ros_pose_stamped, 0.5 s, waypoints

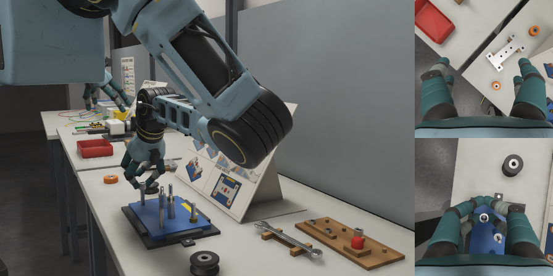R 285 69 86, 9 50 -86, 99 -17 0, 0, tips 19 -6 130, 19 6 130, -19 14 131, -19 -14 131. L 400 425 229, 42 20 -88, 42 -91 0, 112, tips 19 66 131, 19 -66 131, -19 -66 131, -19 66 131. Base. Camera -180 -676 353, 67 72 -19, 73 -68 0
right_pose: {position: {x: 0.2854, y: 0.0692, z: 0.0862}, orientation: {x: -0.737, y: -0.623, z: -0.201, w: 0.169}}
right_gripper: {position: 0.0000}
right_thumb: {thumb_x: 0.0188, thumb_y: -0.0056, thumb_z: 0.1299}
right_index: {index_x: 0.0186, index_y: 0.0057, index_z: 0.1298}
right_middle: {middle_x: -0.0186, middle_y: 0.0140, middle_z: 0.1309}
right_ring: {ring_x: -0.0186, ring_y: -0.0135, ring_z: 0.1311}
left_pose: {position: {x: 0.3995, y: 0.4248, z: 0.2291}, orientation: {x: -0.947, y: -0.210, z: -0.236, w: 0.053}}
left_gripper: {position: 0.1117}
left_thumb: {thumb_x: 0.0186, thumb_y: 0.0661, thumb_z: 0.1311}
left_index: {index_x: 0.0186, index_y: -0.0660, index_z: 0.1311}
left_middle: {middle_x: -0.0186, middle_y: -0.0660, middle_z: 0.1311}
left_ring: {ring_x: -0.0186, ring_y: 0.0661, ring_z: 0.1310}
base: {forward: 0.0000, left: 0.0000, turn_left: 0.000}

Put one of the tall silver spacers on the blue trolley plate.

right_pose: {position: {x: 0.2859, y: 0.0684, z: 0.0723}, orientation: {x: -0.737, y: -0.623, z: -0.201, w: 0.168}}
right_gripper: {position: 0.0001}
right_thumb: {thumb_x: 0.0188, thumb_y: 0.0019, thumb_z: 0.1259}
right_index: {index_x: 0.0186, index_y: -0.0060, index_z: 0.1238}
right_middle: {middle_x: -0.0186, middle_y: -0.0022, middle_z: 0.1242}
right_ring: {ring_x: -0.0186, ring_y: 0.0022, ring_z: 0.1248}
left_pose: {position: {x: 0.3996, y: 0.4249, z: 0.2291}, orientation: {x: -0.947, y: -0.210, z: -0.237, w: 0.054}}
left_index: {index_x: 0.0186, index_y: -0.0662, index_z: 0.1310}
left_middle: {middle_x: -0.0186, middle_y: -0.0662, middle_z: 0.1310}
base: {forward: -0.0001, left: 0.0001, turn_left: 0.000}
